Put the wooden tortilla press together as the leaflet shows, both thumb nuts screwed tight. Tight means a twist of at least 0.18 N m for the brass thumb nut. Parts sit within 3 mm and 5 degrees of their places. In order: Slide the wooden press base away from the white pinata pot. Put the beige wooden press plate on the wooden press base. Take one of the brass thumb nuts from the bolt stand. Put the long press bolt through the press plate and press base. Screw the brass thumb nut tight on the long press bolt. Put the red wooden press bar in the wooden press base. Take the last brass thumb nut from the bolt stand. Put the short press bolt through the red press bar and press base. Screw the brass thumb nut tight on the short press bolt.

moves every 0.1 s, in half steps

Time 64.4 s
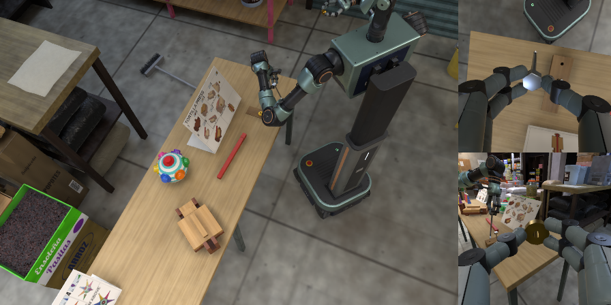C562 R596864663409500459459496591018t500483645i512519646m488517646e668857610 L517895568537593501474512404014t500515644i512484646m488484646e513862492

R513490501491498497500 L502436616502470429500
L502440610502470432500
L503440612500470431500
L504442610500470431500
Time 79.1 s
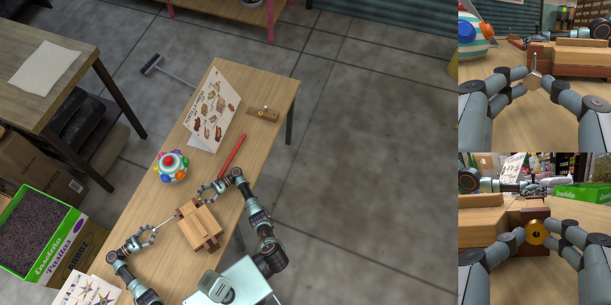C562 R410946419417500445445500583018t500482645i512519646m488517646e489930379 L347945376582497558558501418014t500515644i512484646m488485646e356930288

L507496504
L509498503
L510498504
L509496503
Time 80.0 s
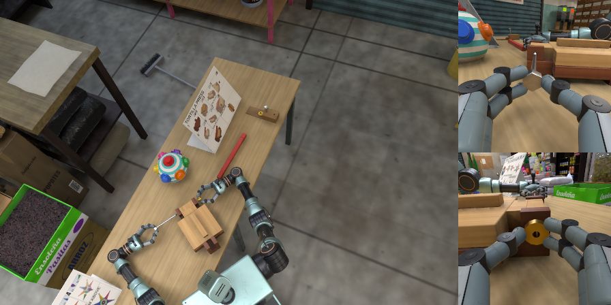C562 R410946419417500445445500583018t500482645i512519646m488517646e489930379 L349944378582497558558501418014t500515644i512484646m488485646e357931289

L504498496
L510498501
L516496507503500500500
L516498507513500507500
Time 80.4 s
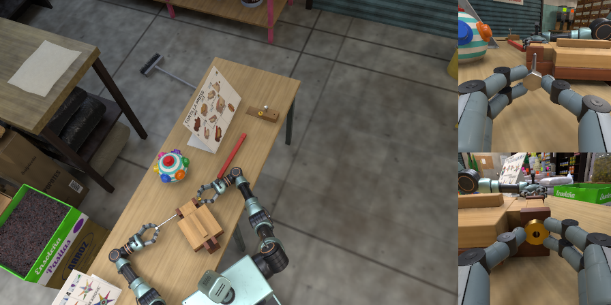C562 R410946419417500445445500583018t500482645i512519646m488517646e489930379 L351944379582497558558503418014t500515644i512484646m488485646e358932288

L513498504520500514500
L509498503504500504500
L509498503486500489500
L509498503484500488500
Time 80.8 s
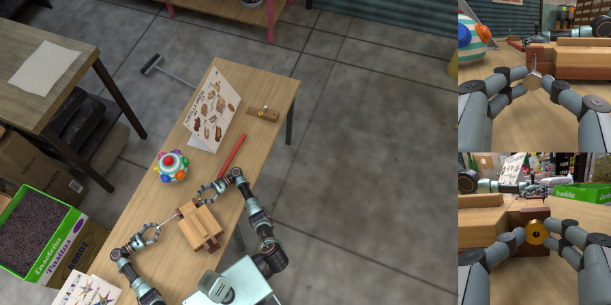C562 R410946419417500445445500583018t500482645i512519646m488517646e489930379 L352945380582497558558504418014t500515644i512484646m488485646e359932289

L510496504
hold
L509496503
hold
hold
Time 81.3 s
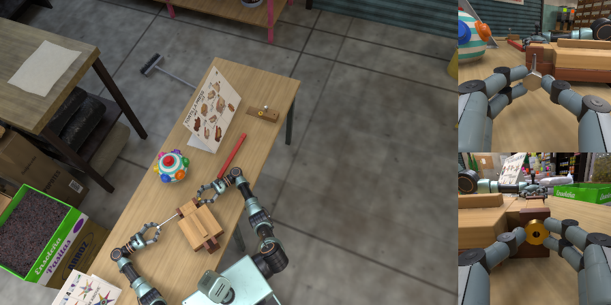C562 R410946419417500445445500583018t500482645i512519646m488517646e489930379 L353945380582497558558501418014t500515644i512484646m488485646e359932289

L507496501521500515500
L509496503537500525500
L507498504510500507500
L506498503471500481500
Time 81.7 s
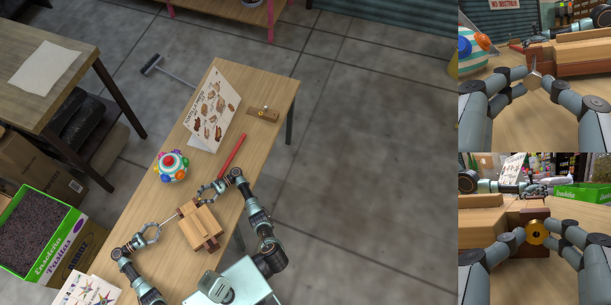C562 R410946419417500445445500583018t500482645i512519646m488517646e489930379 L353945380582497557557516419014t500515644i512484646m488485646e360932290

L501494499450500465500
L499492499454500467500
L501494496490500493500
L503498494527500518500
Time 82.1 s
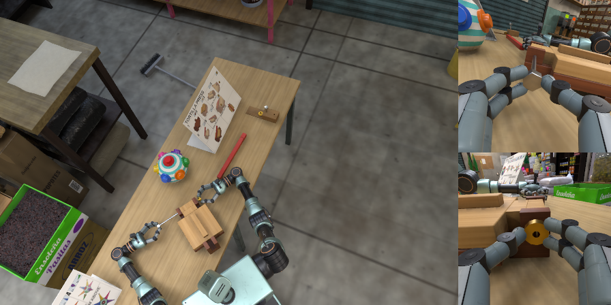C562 R410946419417500445445500583018t500482645i512519646m488517646e489930379 L353944381581497558557482420014t500515644i512484646m488485646e360933289

L504500496529500519500
hold
hold
hold
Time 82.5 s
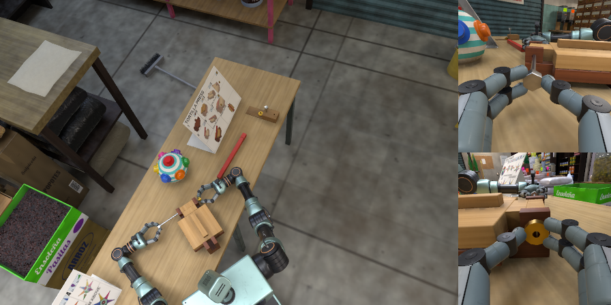C562 R410946419417500445445500583018t500482645i512519646m488517646e489930379 L354944380582497558558500418014t500515645i512484646m488485646e360933289

L510496507
L517498514504500501500
L517498514514500508500
L510498507520500514500
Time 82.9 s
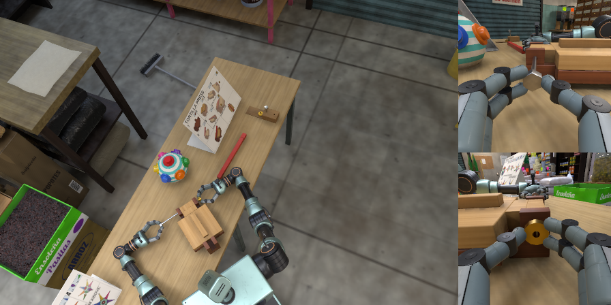C562 R410946419417500445445500583018t500482645i512519646m488517646e489930379 L356944383582496558558507419014t500515644i512484646m488485646e361933290

L509498503504500504500
L507498501486500489500
L509498503484500488500
L507496501
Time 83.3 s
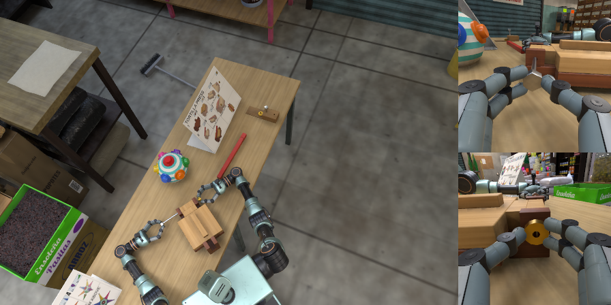C562 R410946419417500445445500583018t500482645i512519646m488517646e489930379 L357945384582496558558501418014t500515644i512484646m488485646e362933291

L506496500
hold
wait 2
L516498507
L530498515
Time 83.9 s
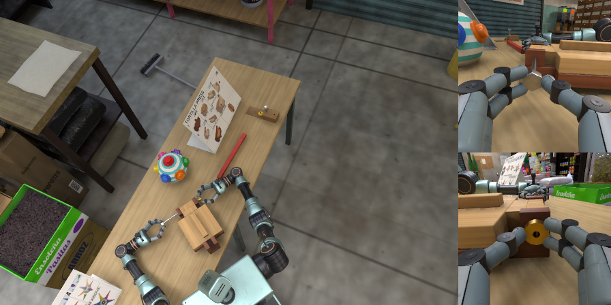C562 R410946419417500445445500583018t500482645i512519646m488517646e489930379 L359945385582496558558501418014t500515644i512484646m488485646e363934291

L538498521
L537498522
L534498522
L533498521501500501500
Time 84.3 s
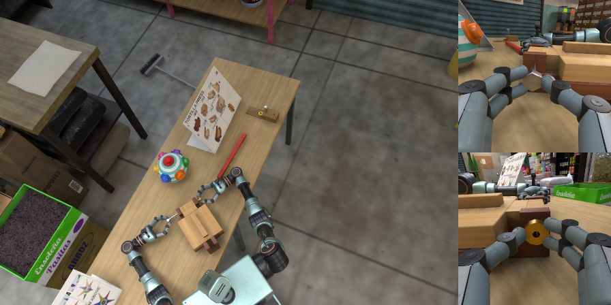C562 R410946419417500445445500583018t500482645i512519646m488517646e489930379 L366945390582496558558501418014t500515644i512484646m488485646e368935293

L524498512513500510500
L514498505521500515500
L509498503506500503500
L509498503486500489500
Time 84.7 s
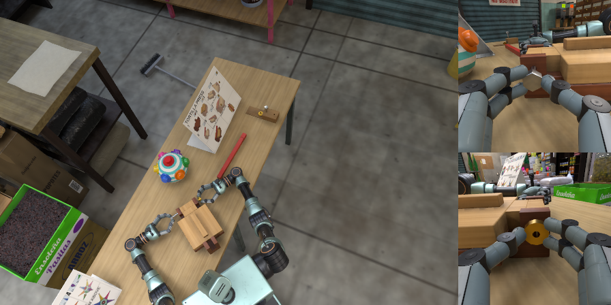C562 R410946419417500445445500583018t500482645i512519646m488517646e489930379 L370945392582497557557510419014t500515644i512484646m488485646e370936295

L509498503483500489500
L507496501
hold
hold
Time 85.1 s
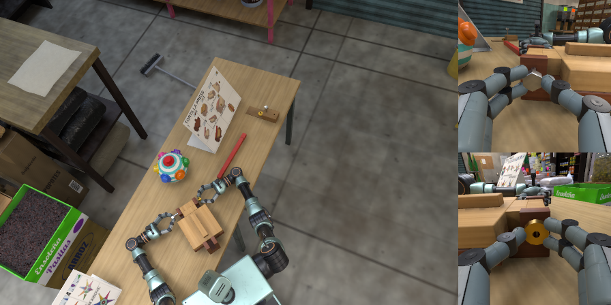C562 R410946419417500445445500583018t500482645i512519646m488517646e489930379 L371945393582497557558501418014t500515644i512484646m488485646e370936295

hold
R497496497 L507498501
R496496496 L513498507503500500500
L513498507514500508500
L510498504520500514500
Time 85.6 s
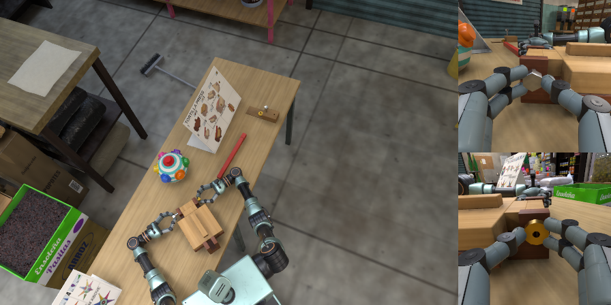C562 R410945419417500445445500583018t500482645i512519646m488517646e489930379 L373945394582496557557502418014t500515644i512484646m488485646e371936296

L509498503506500503500
L509498503486500489500
L509496503483498489500
L510496504
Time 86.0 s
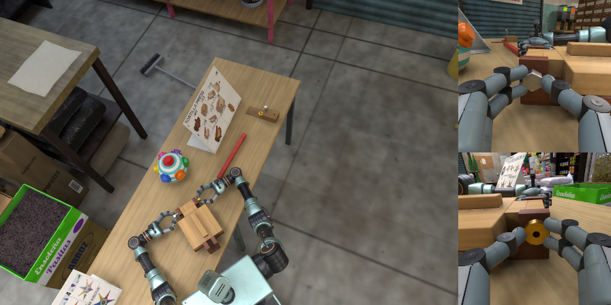C562 R409946419417500445445500583018t500482645i512519646m488517646e489930379 L374945395582497558558501418014t500515644i512484646m488485646e372936296

hold
L507496501
hold
hold
